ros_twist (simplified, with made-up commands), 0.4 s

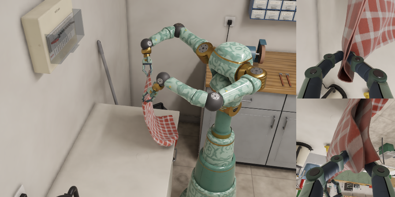R 310 -335 1245, 30 49 -82, -93 35 -13, 0, tips 0 0 96, 0 9 99. L 465 -133 1246, 32 -42 -85, -62 58 -52, 0, tips 0 5 99, 0 -6 99. Camera 1179 923 2169, -46 -67 -58, -82 57 -1

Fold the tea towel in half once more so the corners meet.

right_twist: {linear: {x: 0.221, y: -0.085, z: -0.092}, angular: {x: -0.23, y: -0.31, z: 0.19}}
right_gripper: {position: 0.000}
right_thumb: {thumb_x: 0.000, thumb_y: 0.000, thumb_z: -0.001}
right_index: {index_x: 0.000, index_y: 0.001, index_z: -0.002}
left_twist: {linear: {x: 0.162, y: -0.047, z: -0.093}, angular: {x: -0.36, y: -0.53, z: 0.26}}
left_gripper: {position: 0.000}
left_thumb: {thumb_x: 0.000, thumb_y: 0.000, thumb_z: 0.000}
left_index: {index_x: 0.000, index_y: 0.000, index_z: 0.000}
